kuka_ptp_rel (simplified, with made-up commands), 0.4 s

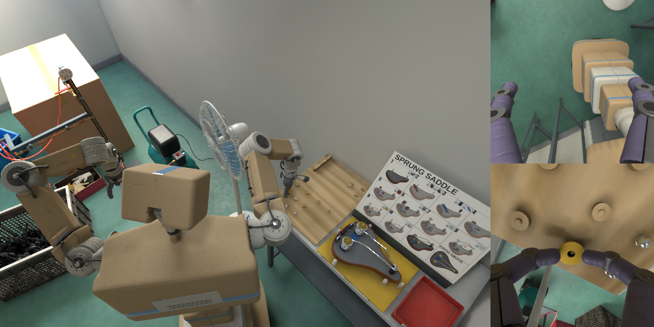R joints 104 -7 128 94 53 10 31, 390 -422 20, 0 0 -100, -89 46 0, 22, tips 0 -21 130, 0 18 131. L joints 134 34 -104 117 -84 36 -100, 331 239 264, 0 0 -100, 0 -100 0, 126, tips 0 75 146, 0 -74 147. Torso joints 496. Base. Camera -374 -193 1203, 63 -3 -77, -13 -99 -7

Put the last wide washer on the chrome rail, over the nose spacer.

R: PTP_REL {A1 0.60, A2 -0.15, A3 -0.30, A4 0.26, A5 0.33, A6 0.45, A7 -0.07}
R: GRIP(6.8)
